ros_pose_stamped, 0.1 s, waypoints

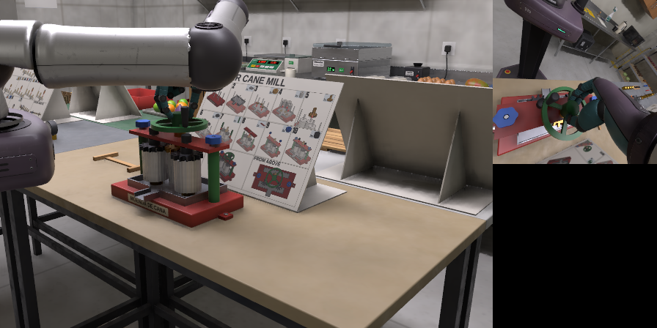R 453 127 203, -3 -2 -100, -92 39 2, 27, tips 16 25 124, 24 67 125, 6 68 126, -10 43 56, -22 41 51. Base. Camera 3 -839 391, 52 81 -28, 84 -54 1
pose: {position: {x: 0.4533, y: 0.1272, z: 0.2026}, orientation: {x: 0.554, y: -0.832, z: 0.002, w: 0.017}}
gripper: {position: 0.0271}
thumb: {thumb_x: 0.0157, thumb_y: 0.0254, thumb_z: 0.1242}
index: {index_x: 0.0242, index_y: 0.0674, index_z: 0.1255}
middle: {middle_x: 0.0064, middle_y: 0.0676, middle_z: 0.1257}
ring: {ring_x: -0.0099, ring_y: 0.0428, ring_z: 0.0558}
little: {little_x: -0.0217, little_y: 0.0414, little_z: 0.0506}
base: {forward: 0.0000, left: 0.0000, turn_left: 0.000}

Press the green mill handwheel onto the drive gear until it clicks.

pose: {position: {x: 0.4531, y: 0.1271, z: 0.2061}, orientation: {x: 0.554, y: -0.832, z: 0.002, w: 0.017}}
gripper: {position: 0.0128}
thumb: {thumb_x: 0.0173, thumb_y: 0.0538, thumb_z: 0.1142}
index: {index_x: 0.0219, index_y: 0.0532, index_z: 0.1209}
middle: {middle_x: 0.0060, middle_y: 0.0524, middle_z: 0.1194}
ring: {ring_x: -0.0104, ring_y: 0.0423, ring_z: 0.0562}
little: {little_x: -0.0211, little_y: 0.0406, little_z: 0.0513}
